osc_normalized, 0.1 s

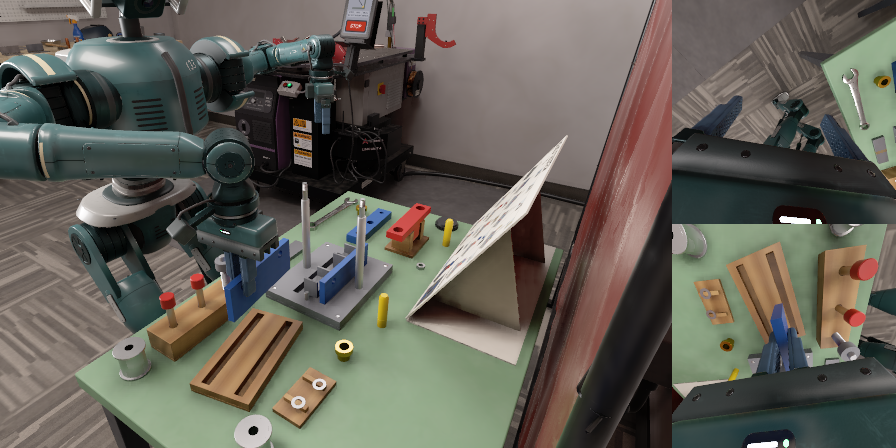R 500 -211 125, 0 0 -100, -99 -11 0, 12. L 210 430 181, 0 0 -100, 71 -71 0, 110. Base. Camera 897 -572 522, -47 74 -49, 84 54 1

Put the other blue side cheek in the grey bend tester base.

[-0.005, 0.078, 0.000, -0.008, -0.001, -0.027, 1.00, 0.000, 0.000, 0.000, 0.000, 0.000, 0.000, -1.00, 0.000, 0.000, 0.000]
